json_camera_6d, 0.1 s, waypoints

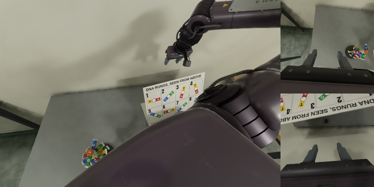R 176 -178 630, -7 22 97, -98 17 -11, 56. L -502 200 283, -7 12 99, 99 -12 8, 60. Base. Head -38 56. Camera 787, 0 -56 -83
{"right": {"position": [0.176, -0.178, 0.630], "rotation": [0.194, 0.960, -0.202, -0.978, 0.174, -0.114], "gripper": 0.056}, "left": {"position": [-0.502, 0.200, 0.283], "rotation": [-0.127, -0.985, 0.113, 0.990, -0.118, 0.082], "gripper": 0.060}, "base": [0.000, 0.000, 0.000], "head": [-0.664, 0.979]}

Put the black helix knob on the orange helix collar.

{"right": {"position": [0.180, -0.180, 0.675], "rotation": [0.194, 0.970, -0.149, -0.977, 0.178, -0.116], "gripper": 0.056}, "left": {"position": [-0.503, 0.200, 0.284], "rotation": [-0.130, -0.985, 0.113, 0.989, -0.121, 0.082], "gripper": 0.060}, "base": [0.000, 0.000, 0.000], "head": [-0.660, 0.977]}
